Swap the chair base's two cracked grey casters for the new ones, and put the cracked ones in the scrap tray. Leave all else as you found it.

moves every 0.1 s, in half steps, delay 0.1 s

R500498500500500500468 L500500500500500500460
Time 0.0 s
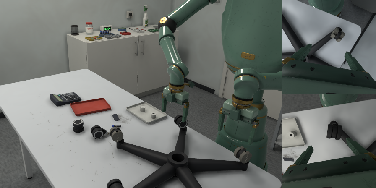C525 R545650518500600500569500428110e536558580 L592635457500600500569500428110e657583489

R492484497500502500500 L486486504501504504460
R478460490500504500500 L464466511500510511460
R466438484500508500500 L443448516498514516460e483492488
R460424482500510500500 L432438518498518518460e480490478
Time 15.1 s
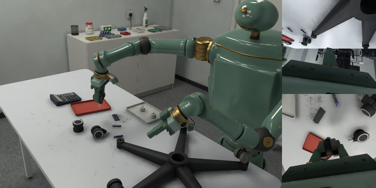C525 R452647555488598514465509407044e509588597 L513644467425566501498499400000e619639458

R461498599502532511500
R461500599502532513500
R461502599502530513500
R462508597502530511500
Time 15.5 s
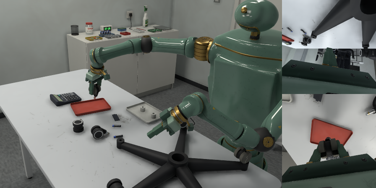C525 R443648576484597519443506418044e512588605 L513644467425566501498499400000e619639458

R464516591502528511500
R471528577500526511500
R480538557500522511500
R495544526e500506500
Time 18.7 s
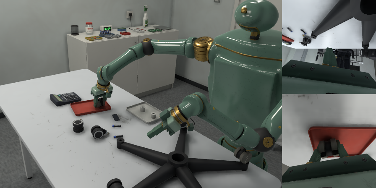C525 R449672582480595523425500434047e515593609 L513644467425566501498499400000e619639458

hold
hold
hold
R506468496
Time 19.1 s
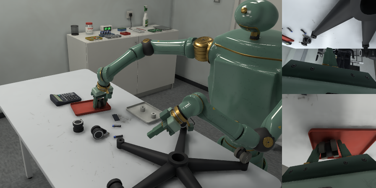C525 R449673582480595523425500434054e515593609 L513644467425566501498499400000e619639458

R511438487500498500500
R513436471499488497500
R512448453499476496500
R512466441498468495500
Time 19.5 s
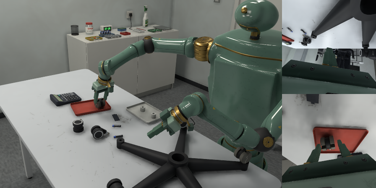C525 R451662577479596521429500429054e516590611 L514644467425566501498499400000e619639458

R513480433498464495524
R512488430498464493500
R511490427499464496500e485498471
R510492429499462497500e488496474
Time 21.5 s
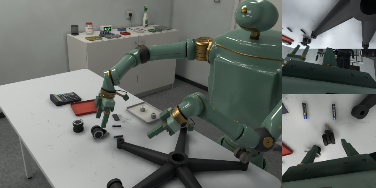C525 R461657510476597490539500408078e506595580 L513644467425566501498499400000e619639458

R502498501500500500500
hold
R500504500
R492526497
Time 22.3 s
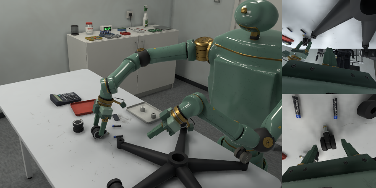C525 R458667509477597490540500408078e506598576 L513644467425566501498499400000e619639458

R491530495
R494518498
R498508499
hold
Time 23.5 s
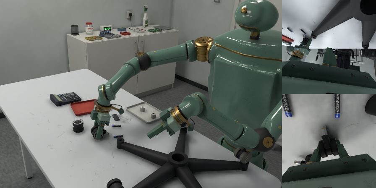C525 R456673508477597490540500409044e507602572 L513644467425566501498499400000e619639458

R500454500
R502440501
R501440503
R502452501
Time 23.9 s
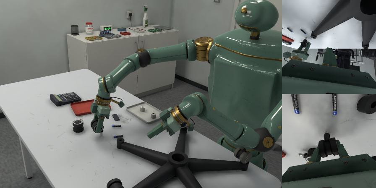C525 R456663508476597490540500409044e506598574 L513644467425566501498499400000e619639458

R501472498
R500490500
hold
hold
R516478491498496506500 L518494485
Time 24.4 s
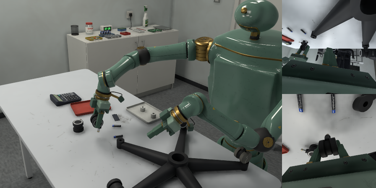C525 R456658508477597490540500409044e506596575 L513644467425566501498499400000e619639458

R533460480494494511500 L532492469
R555456464490490518500 L538490465
R572464451488486523500 L535492466
R578468447487486525500 L530492468
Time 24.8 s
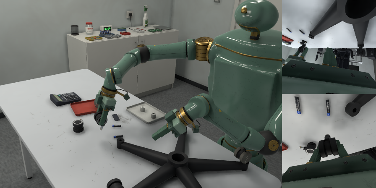C525 R462652504469594484545500410044e506594579 L519643462425566501498499400000e624640454

R577470449486486523500e501494504 L526492475
R569476454488488521500e499496496 L515496488
R558488461490490518500
R538512475494494511500 L500500500
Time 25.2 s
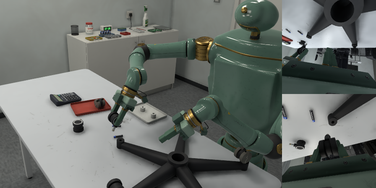C525 R479646493455585472553500415044e506593581 L524642457425566501498499400000e628641451

R519528490
R507522498
hold
hold
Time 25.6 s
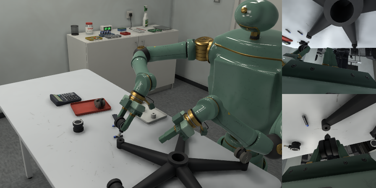C525 R484650489452582469555501417044e506596579 L524642457425566501498499400000e628641451

hold
R502500501
R503506503
R505508504
R505508504500498500500
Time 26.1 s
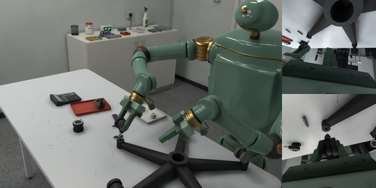C525 R484650490452582469555501417044e506596579 L524642457425566501498499400000e628641451

R503508503
R505508504
R505508504
R505508504
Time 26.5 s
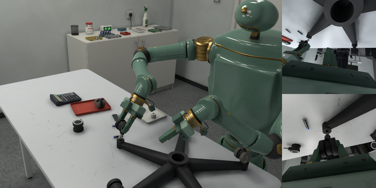C525 R485653490452582468556501417044e507597579 L524642457425566501498499400000e628641451

R504510501
R502510501
R502506501
R505502504
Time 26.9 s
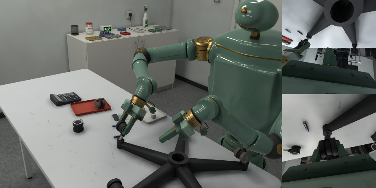C525 R485655491452582468556501417044e507598580 L524642457425566501498499400000e628641451

R507500505
R507500505
R507500505
R507500505
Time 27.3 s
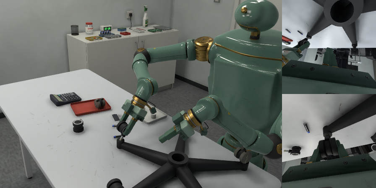C525 R486656491452582468556501417044e507599580 L524642457425566501498499400000e628641451

R503500503
R498500499
R493500495
R491498495
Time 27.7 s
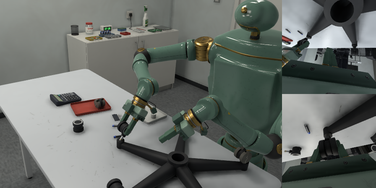C525 R487656492452582468556501417044e507599580 L524642457425566501498499400000e628641451

R491498495
R491498495
R491498495
R489500494
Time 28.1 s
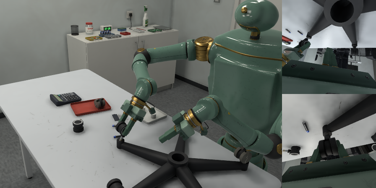C525 R485656490452582468556501417044e507599579 L524642457425566501498499400000e628641451

R491500495
R491500495
R491500495
R491502495
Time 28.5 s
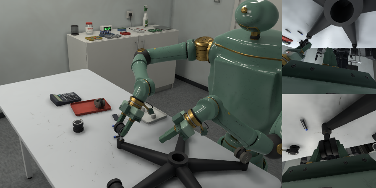C525 R483656489452582468556500417044e507599578 L524642457425566501498499400000e628641451

R491502495
R491502495
R493502495
R493502495
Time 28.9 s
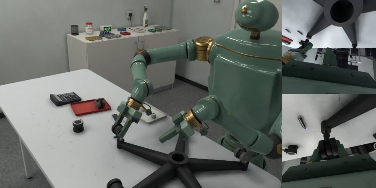C525 R481656488452582468556501417044e507599577 L524642457425566501498499400000e628641451

R495502496
R494504498
R496506499
R500508500
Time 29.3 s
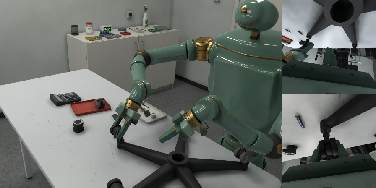C525 R479657487452582468556501417044e507600576 L524642457425566501498499400000e628641451

R502510501
R502510501
R502508501
R502508501
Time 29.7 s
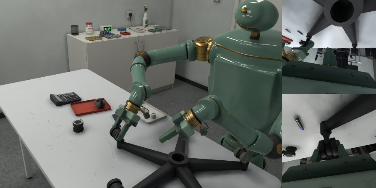C525 R479660487452582468556501417044e507601575 L524642457425566501498499400000e628641451

R502510501e499498497
R501514503
R503518503
R503522503
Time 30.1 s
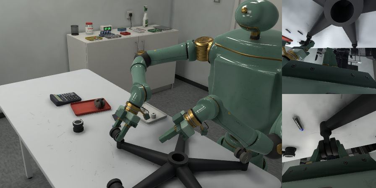C525 R479661486452581467556500417044e507601575 L524642457425566501498499400000e628641451

R503528503
R500500500500500500500
R502500501503500497500
hold
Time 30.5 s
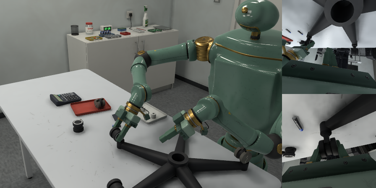C525 R479661486451581467556500417044e507601575 L524642457425566501498499400000e628641451

R500500500500500500500
hold
hold
R504496501503500499500
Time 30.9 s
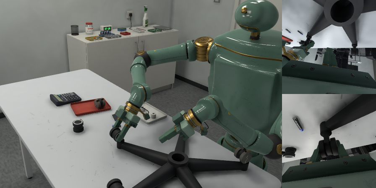C525 R479661486452582468556500417044e507601575 L524642457425566501498499400000e628641451

R504490501
hold
R502490501499500502500
hold
hold
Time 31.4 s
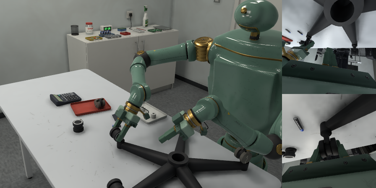C525 R479661487453582468556500417044e507601575 L524642457425566501498499400000e628641451

hold
R502492501499500502518
R502496501
hold
hold
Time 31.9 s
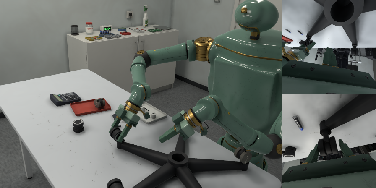C525 R479660486452582468556500417062e507601575 L524642457425566501498499400000e628641451

hold
hold
hold
hold
R514472509 L534500501505496487540
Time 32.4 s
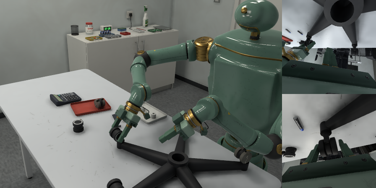C525 R479660487452582468556500417062e507601575 L524642457425566501498499400000e628641451

R526446516501498498500 L570500501509494474540
R540442512505490498500 L586500503511492468540
R547456504508478494500 L589502502511492464540
R551472495512470491500 L589502500510490461538
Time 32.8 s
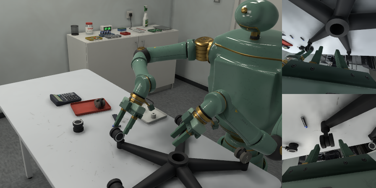C525 R486651489455583467561501421062e506597578 L538642457439579503504506400055e630642450

R555482490512466491500 L589500500509490463500
R558488485510466491500 L589500500507490462500e524452421
R559490483510466491460 L591500500507490462500e532422391
R557492484507464492460 L594500497508488460500
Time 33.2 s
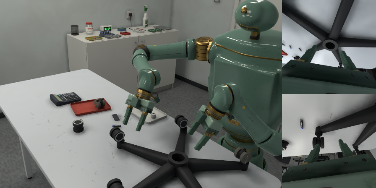C525 R498647486469588464579502438061e506594578 L557642457461592504513510401078e633637440

R557494484507464492460 L594498499508488460500
R558492485505464491478 L594496499505488462500
R558492485503464492500 L596496500505488462500
R557492484503464492500 L596496500503488461500
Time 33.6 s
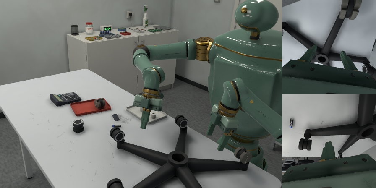C525 R510646483485591462593500462000e506593575 L577642457487599505525509404078e640620422

R557492484503464492500 L592496499503488461500
R557492484501464492500 L587498499503486463500
R558492485498464493500e500498483 L581500499501488466500
R557492484496464492500 L561514501500494477500
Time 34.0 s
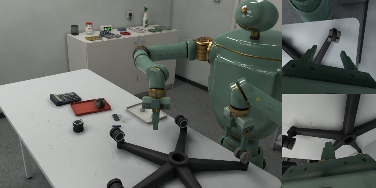C525 R523644479501592461599495489000e506594571 L597642457513599507536502407078e647606413

R556490486496464492500 L539528503
R558490487496462492500 L520520505
R558490485494464492500 L506506502
R557492484492464493500
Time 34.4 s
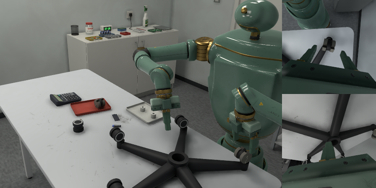C525 R535642476516591461598490517000e506594567 L604646458520598507537499407078e651605412

R557492484492464493500
R557492484490466492500
R557492484490466492500
R558492485488466492500
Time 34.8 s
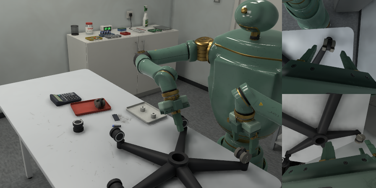C525 R547641472532587461589487543000e507597562 L604646458520598507537499407078e651605412

R558494485486466493500
R556496486486466493500
R556498486486468493500
R556500486484468492500
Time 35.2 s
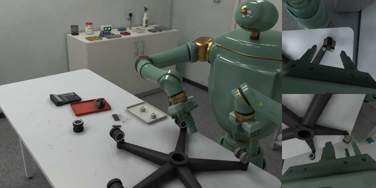C525 R560640469546581463574488566000e509602557 L604646458520598507537499407078e651605412

R557506484482468491500
R555512483482470491500
R553516483482470491500
R551526482482474491500
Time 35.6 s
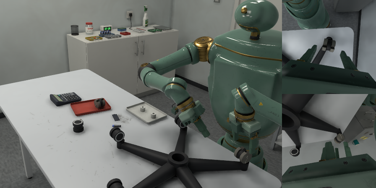C525 R572642465560573466555494583000e513610551 L604646458520598507537499407078e651605412

R552536480484480492500
R548544479491490497500
R545548482
R538544484
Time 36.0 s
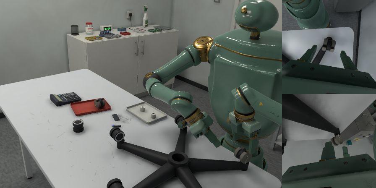C525 R582650460567567468544499590000e519619546 L604646457520598507537499407078e651605412

R530536487500500500500
R517520493
R505504498
hold
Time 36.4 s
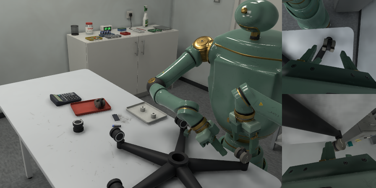C525 R588657458567567468544499590000e524624542 L604646457520598507537499407078e651605412

hold
R497512501 L506526502500498500500
R496526501497500501500 L511550504
R497530501 L513556507
R499524502 L511548506
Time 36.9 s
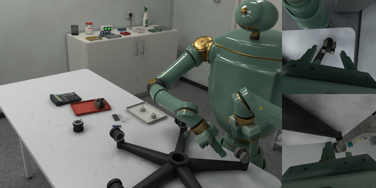C525 R587660458567567468544500590000e524626543 L605652458520598508538499407078e653609413

R499520502 L509538505499500502500
R500514500 L506530502e515530512
R500510500 L504518501e509522510
R502510501 L501508503
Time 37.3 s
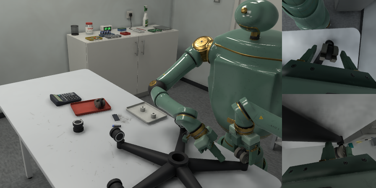C525 R587664458567567467544500590000e526628544 L606661459520598507538499407078e656617415

R499516502 L499504502
R499520502 L500502500
hold
L500500500500500500460
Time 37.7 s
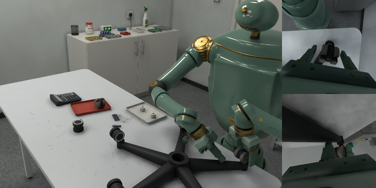C525 R587664458568566466544501590000e526629544 L607662459519598507538499407078e657618416

L500500500500500500460
L500498500500500500460
L500498500500500500460
L500498500500500500490
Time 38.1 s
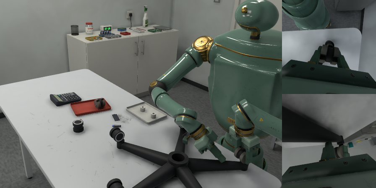C525 R587664458568565466544501590000e526629544 L607662459519598507538499407044e657618416

L500498500500500500490
L500498500500500500490
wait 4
R497528503 L498496499
R497534503 L498492499
R497536503 L498488499
L498484499
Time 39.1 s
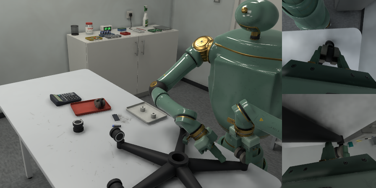C525 R588664458569564466544501590000e527629544 L607662459519598507538499407044e657618416

L498480499
L498476499
L498472499
L498468499
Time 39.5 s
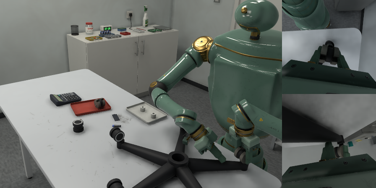C525 R588664457569564466544501590000e527630544 L607662459520598507538499407044e656618416

L499464497500500500500
L497482497
R494536504 L497482497
L499478497
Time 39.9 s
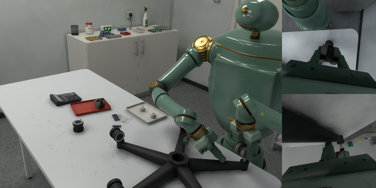C525 R588664458569564465544502590000e527629544 L607656459519598507538499407044e655614414

L499474497
L497474497
L499484497
hold
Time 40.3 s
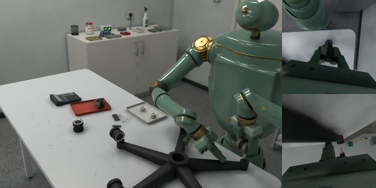C525 R588664458569564465544502590000e527630544 L607651459519598507538499407044e654609413

hold
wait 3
L495502496
hold
hold
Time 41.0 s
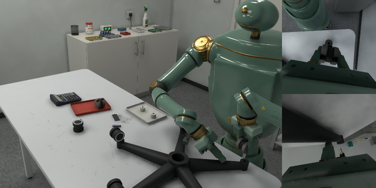C525 R588664458569564465544502590000e527630544 L606651459519598507538499407044e654608412

L497500497
hold
hold
R492516506 L499488497e498496499
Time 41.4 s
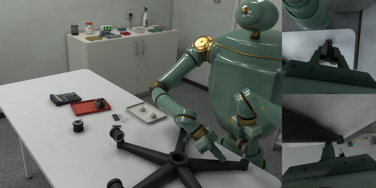C525 R588664458569564465544502590000e527630544 L606651459519598507538499407044e654608412

R489488507 L498470499
R492462506 L498462499
R496438505 L499464502
R496440505 L501476503
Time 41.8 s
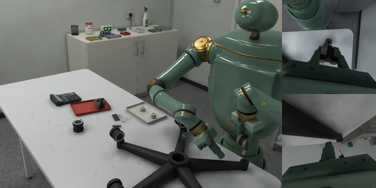C525 R586659459567566467544501590000e524626544 L606645458519598507538499407044e653605411

R497450503
R497470501
R500488500
hold
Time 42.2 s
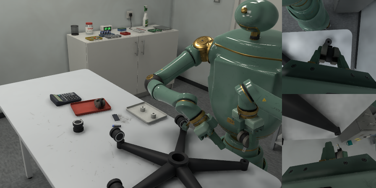C525 R585650459567567467544501590000e521621543 L606643458519598507538499407044e652602411

R502500501
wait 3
R499502502 L503498503
hold
L502500501
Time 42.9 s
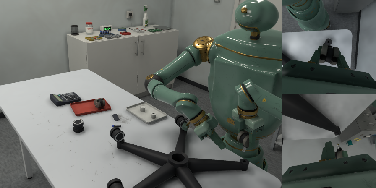C525 R585650459567567467544501590000e521621543 L606643459519598507538500407044e652602411

R502500501
hold
hold
B501498497
